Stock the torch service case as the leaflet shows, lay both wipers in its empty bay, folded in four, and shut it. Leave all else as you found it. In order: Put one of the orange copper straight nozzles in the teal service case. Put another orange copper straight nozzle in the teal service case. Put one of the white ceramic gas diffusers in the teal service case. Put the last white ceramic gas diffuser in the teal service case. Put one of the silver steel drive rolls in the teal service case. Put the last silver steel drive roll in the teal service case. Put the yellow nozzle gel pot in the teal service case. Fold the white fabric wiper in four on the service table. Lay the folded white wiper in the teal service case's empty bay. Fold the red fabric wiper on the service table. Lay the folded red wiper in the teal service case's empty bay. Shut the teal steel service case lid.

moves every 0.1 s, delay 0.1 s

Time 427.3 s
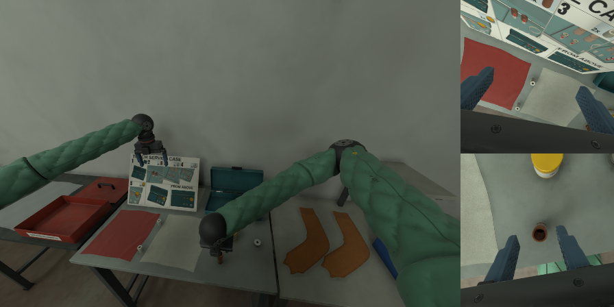C530 R490656334508596525599496486050e601565358 L405612411501600506600499509110e334574307

R501512498
R501515498500500500490
R502516498
R502516497
R502514498
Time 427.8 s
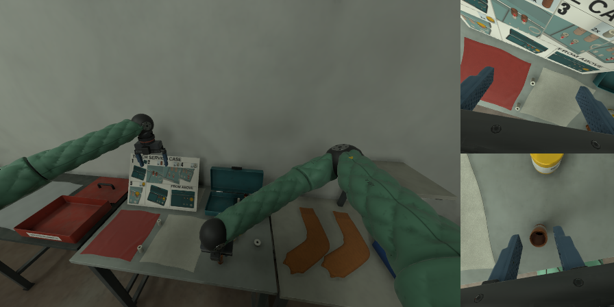C530 R490664334508596525599495486043e600570358 L405612411501600506600499509110e334574307

R502511498500500500497
R502507499500500500507
R501504499
R501502499
R501500498
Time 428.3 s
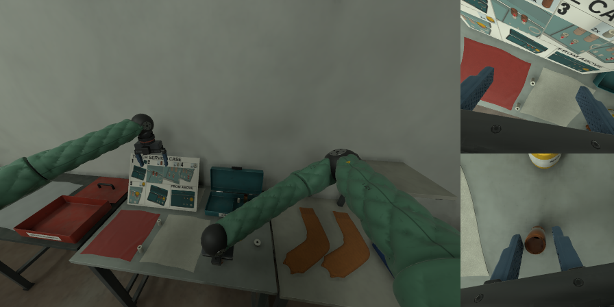C530 R490669334508596525599495486040e600574358 L405612411501600506600499509110e334574307

hold
hold
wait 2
R501499499500500501460
hold
hold
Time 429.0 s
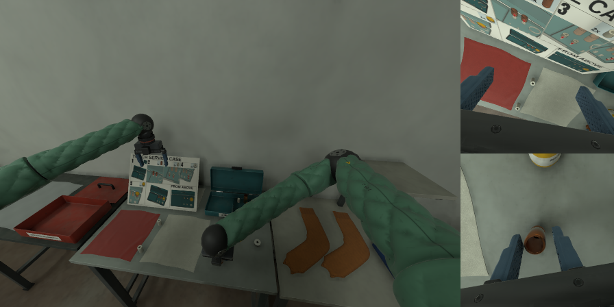C530 R490670334507597525599496486038e600575358 L405612411501600506600499509110e334574307

hold
hold
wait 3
R500497499
R500495500
R500491499
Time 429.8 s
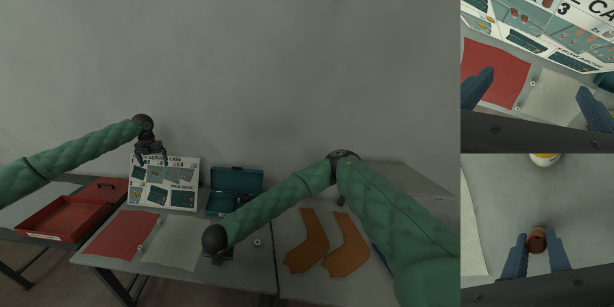C530 R490669334507597525599496486024e600575358 L405612411501600506600499509110e334574307

R501488499
R501484500
R501481501
R501476501
R501473502
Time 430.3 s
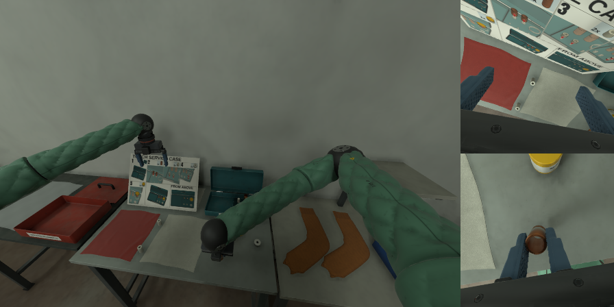C530 R490662334507597525599496486024e601570358 L405612411501600506600499509110e334574307

R502473504500500499500
R503475507e504479500
R504480512
R506487517
R507493522
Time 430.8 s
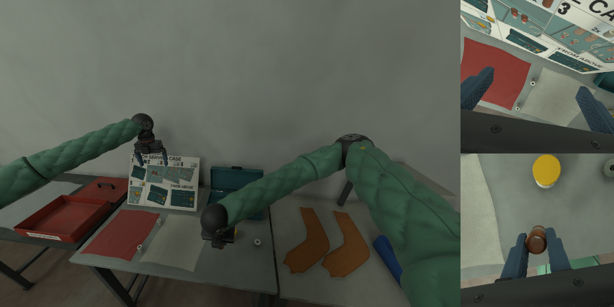C530 R491650339508597525599495486024e604560358 L405611411501600506600499509110e334574307

R509496526
R509497528
R510497529
R509499527
R509501527501500500500
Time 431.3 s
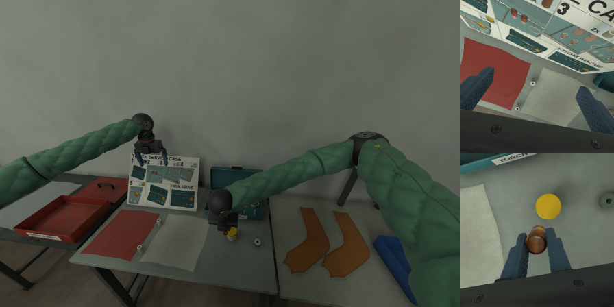C530 R495649353508597525599495486024e611557355 L405611411501600506600499509110e334574307

R510501528
R511499528
R511498527e508497497
R510498526 Le505501506
R509498527e504499498
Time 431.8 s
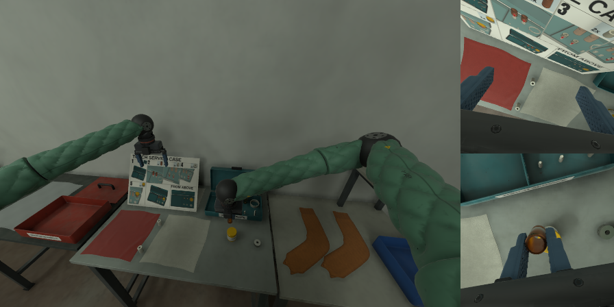C530 R500651368508596525599495486024e617558352 L405613410501600506600499509110e333575307

R509500527
R510495530
R511498527
R511499528
R510498528
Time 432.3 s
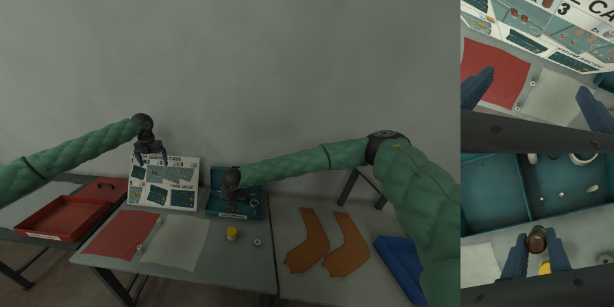C530 R505649383508596525599495486024e621554350 L405611410501600506600499509110e333573307

R510498529e498500501
R509498529
R508499529
R508501528
R507502526
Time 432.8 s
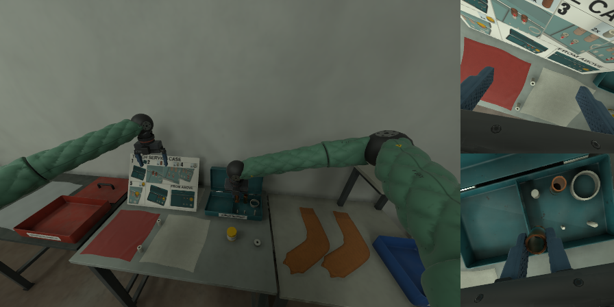C530 R510650399508596525599495486024e622554350 L405611410501600506600499509110e333574307

R505503523
R504503519
R504503516
R503503512
R502502510
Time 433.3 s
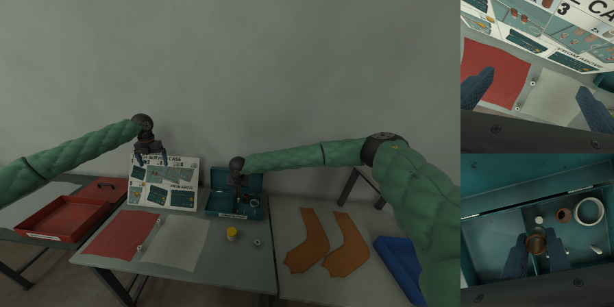C530 R512652410508596525599495486024e621556350 L405611410501600506600499509110e333574306

R502500506
R502499503
hold
hold
hold
R501501499
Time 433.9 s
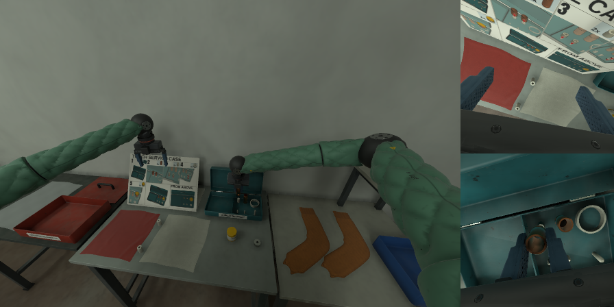C530 R512653413508596525599495486024e620557351 L405611410501600506600499509110e333574306

R501504500
R502507500
R503508499
R503508499
R502507499e493507503
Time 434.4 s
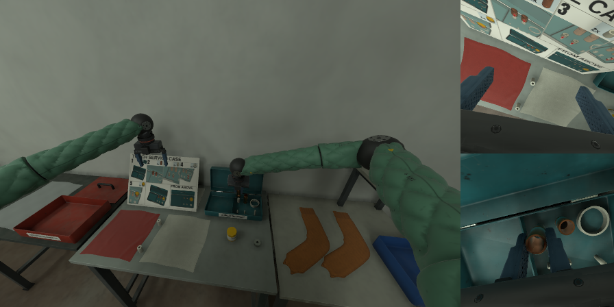C530 R513657413508596525599495486024e620558351 L405611410501600506600499509110e333574306

R501506499
R501505499
hold
R501499499
hold
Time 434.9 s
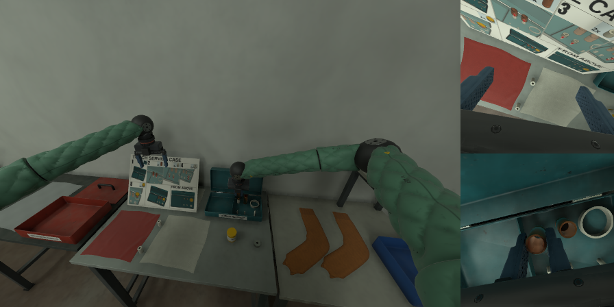C530 R513661413508596525599495486024e619561351 L405613410501600506600499509110e333574306

hold
R501499498
R501500497
R501502497
R501502498
R501503499
R501503500
